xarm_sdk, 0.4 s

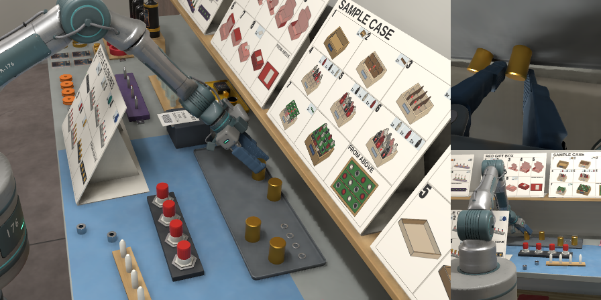R 784 247 51, 73 -10 -67, 13 99 -1, 36. Base. Camera 713 -993 881, -2 84 -54, 100 4 2
arm.set_servo_cartesian([783.6, 247.2, 51.3, -179.3, 47.7, 173.0])
arm.set_gripper_position(338)
base.move(0.0, 0.0, 0.0)

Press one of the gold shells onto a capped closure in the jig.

arm.set_servo_cartesian([769.1, 248.9, 80.9, -179.5, 47.7, 172.8])
arm.set_gripper_position(248)
base.move(0.2, 0.0, 0.0)
